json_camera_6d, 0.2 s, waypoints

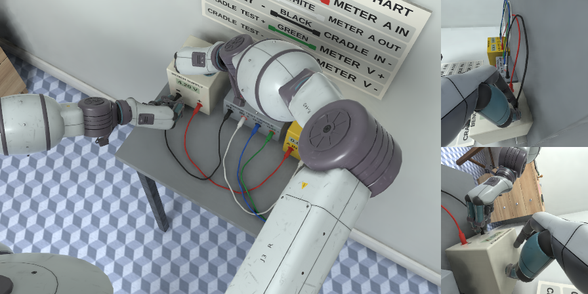R -59 -222 1334, 4 -19 98, -100 -7 2, 26, tips 21 26 153, 22 90 155, 9 54 93. L -128 -129 1427, 37 -49 79, -92 -33 22, 0, tips 22 -44 153, 25 -69 154, 9 -56 79. Base. Camera 1290, 0 -42 -91
{"right": {"position": [-0.059, -0.222, 1.334], "rotation": [-0.065, 0.979, 0.195, -0.997, -0.071, 0.024], "gripper": 0.026, "thumb": [0.021, 0.026, 0.153], "index": [0.022, 0.090, 0.155], "middle": [0.009, 0.054, 0.093]}, "left": {"position": [-0.128, -0.129, 1.427], "rotation": [-0.150, 0.805, 0.573, -0.918, -0.329, 0.222], "gripper": 0.000, "thumb": [0.022, -0.044, 0.153], "index": [0.025, -0.069, 0.154], "middle": [0.009, -0.056, 0.079]}, "base": [0.000, 0.000, 0.000]}

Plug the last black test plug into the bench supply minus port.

{"right": {"position": [-0.059, -0.218, 1.344], "rotation": [-0.063, 0.981, 0.182, -0.997, -0.069, 0.026], "gripper": 0.011, "thumb": [0.026, 0.032, 0.153], "index": [0.024, 0.085, 0.155], "middle": [0.009, 0.054, 0.093]}, "left": {"position": [-0.129, -0.131, 1.430], "rotation": [-0.150, 0.804, 0.575, -0.918, -0.329, 0.220], "gripper": 0.000, "thumb": [0.023, -0.061, 0.147], "index": [0.027, -0.052, 0.148], "middle": [0.009, -0.056, 0.079]}, "base": [0.000, 0.000, 0.000]}
